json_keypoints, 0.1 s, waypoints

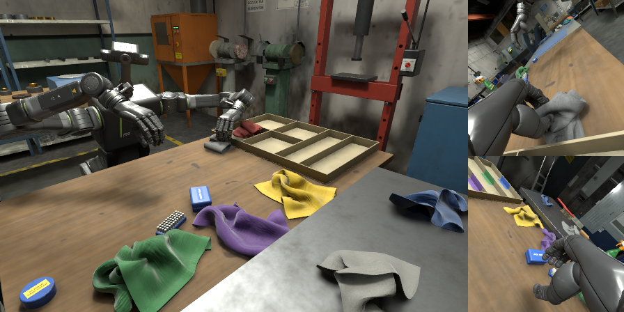R 629 -172 967, 24 11 -97, 88 40 26, 45, tips 15 17 124, 21 77 125, 4 77 125, -13 78 122, -28 79 110. L 541 202 847, 9 -38 -92, -18 90 -39, 4, tips 17 -41 122, 22 -61 126, 4 -59 125, -13 -55 122, -28 -54 109. Base. Camera 1356 -553 1272, -64 65 -42, 72 70 -2
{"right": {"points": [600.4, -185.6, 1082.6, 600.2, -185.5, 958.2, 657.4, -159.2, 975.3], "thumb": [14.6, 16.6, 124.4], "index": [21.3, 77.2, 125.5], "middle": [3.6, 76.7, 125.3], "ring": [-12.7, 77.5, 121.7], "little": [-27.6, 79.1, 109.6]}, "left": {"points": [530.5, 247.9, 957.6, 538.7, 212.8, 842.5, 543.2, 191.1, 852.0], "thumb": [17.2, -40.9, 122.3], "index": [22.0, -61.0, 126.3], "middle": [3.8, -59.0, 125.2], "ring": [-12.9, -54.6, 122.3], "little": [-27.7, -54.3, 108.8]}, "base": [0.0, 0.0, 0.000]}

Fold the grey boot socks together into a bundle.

{"right": {"points": [600.4, -185.9, 1082.5, 600.4, -185.8, 958.2, 657.3, -159.2, 975.2], "thumb": [14.7, 17.3, 124.4], "index": [21.3, 76.4, 125.5], "middle": [3.7, 76.7, 125.2], "ring": [-12.6, 76.8, 121.7], "little": [-27.5, 79.3, 109.5]}, "left": {"points": [531.5, 248.8, 960.2, 539.5, 214.7, 844.9, 543.6, 194.8, 853.2], "thumb": [15.2, -36.4, 123.3], "index": [20.9, -58.6, 124.8], "middle": [3.8, -60.1, 124.8], "ring": [-13.0, -60.8, 121.3], "little": [-28.2, -61.5, 109.4]}, "base": [0.1, -0.4, 0.000]}
